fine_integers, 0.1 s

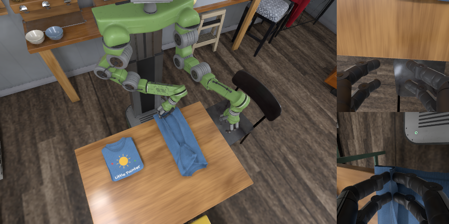R 284 -35 25, -1 -48 -88, 0 88 -48, 0, tips 19 -9 145, 18 6 143, -18 7 143, -18 -8 145. L 585 262 171, 10 0 -99, -99 0 -10, 40, tips 18 28 147, 18 -28 146, -18 -28 146, -18 28 146. Base. Camera 863 -344 1205, -43 27 -86, 44 90 6
28405,-3523,2469,-63,-30370,7687,0,1879,-901,14519,1842,647,14333,-1842,680,14349,-1842,-802,14482,58487,26235,17057,-21654,21684,-1053,4009,1820,2825,14670,1842,-2783,14627,-1842,-2804,14640,-1842,2832,14645,0,0,0

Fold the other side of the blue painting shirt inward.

28440,-3361,2510,-76,-30495,7337,18,1879,399,13819,1842,-1053,13433,-1842,-1020,13449,-1842,1198,13382,58485,26216,17059,-21653,21684,-1052,4015,1820,2836,14666,1842,-2790,14621,-1842,-2811,14634,-1842,2818,14641,-13,0,0
